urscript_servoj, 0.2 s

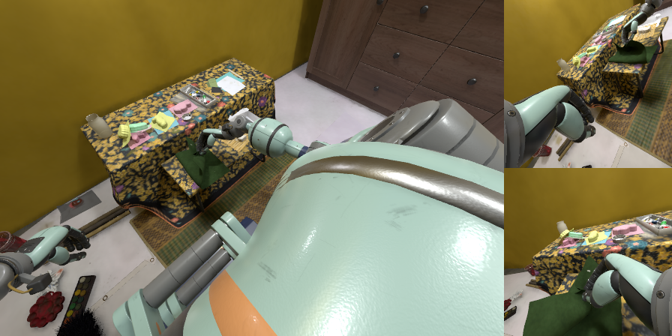R joints 20 33 -18 69 87 -44 -4, 590 -254 72, 2 74 -67, 100 -3 -1, 0, tips 14 41 123, 17 56 124, 3 49 126, -13 48 122. L joints 25 49 -42 123 38 -67 24, 462 181 163, 0 0 -100, -87 50 1, 5, tips 15 -37 124, 21 -57 125, 4 -58 126, -12 -58 122. Torso joints 15. Camera 94 -47 676, 39 -41 -82, -71 -71 1
servoj([0.3422, 0.5677, -0.3178, 1.2043, 1.5246, -0.7714, -0.0672]) # right
rq_move(255) # right
set_thumb([0.014, 0.041, 0.123]) # right
set_index([0.017, 0.056, 0.124]) # right
set_middle([0.003, 0.049, 0.126]) # right
set_ring([-0.013, 0.048, 0.122]) # right
servoj([0.4303, 0.8544, -0.7392, 2.1387, 0.6636, -1.1686, 0.4230]) # left
rq_move(240) # left
set_thumb([0.015, -0.037, 0.124]) # left
set_index([0.021, -0.057, 0.125]) # left
set_middle([0.004, -0.058, 0.126]) # left
set_ring([-0.012, -0.058, 0.122]) # left
set_torso([0.015])

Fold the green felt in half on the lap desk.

servoj([0.3610, 0.5292, -0.2765, 1.0619, 1.6138, -0.8083, -0.2331]) # right
set_thumb([0.021, 0.079, 0.101]) # right
set_index([0.020, 0.037, 0.115]) # right
set_middle([0.005, 0.035, 0.118]) # right
set_ring([-0.013, 0.048, 0.121]) # right
set_middle([0.004, -0.057, 0.126]) # left
set_ring([-0.012, -0.057, 0.122]) # left
